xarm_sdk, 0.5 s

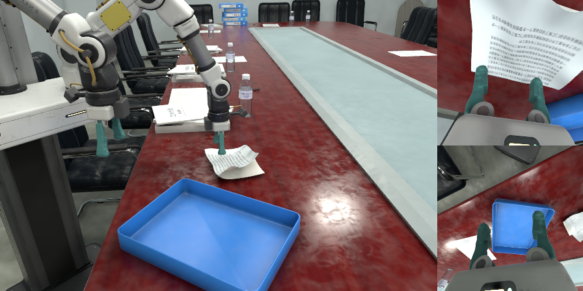R 399 49 231, 0 -1 -100, -59 81 0, 72. L 345 439 64, 0 0 -100, 82 -58 0, 72. Camera 1015 -258 535, -62 65 -44, 72 69 -2
right.set_servo_cartesian([398.8, 49.1, 230.6, -179.8, -0.3, -143.9])
right.set_gripper_position(850)
left.set_servo_cartesian([345.2, 438.6, 63.8, -179.9, 0.1, 54.6])
left.set_gripper_position(847)

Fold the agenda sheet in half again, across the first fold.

right.set_servo_cartesian([399.2, 48.8, 230.2, -179.8, -0.3, -143.9])
left.set_servo_cartesian([384.0, 415.7, 18.0, -179.8, 0.0, 54.5])
left.set_gripper_position(850)
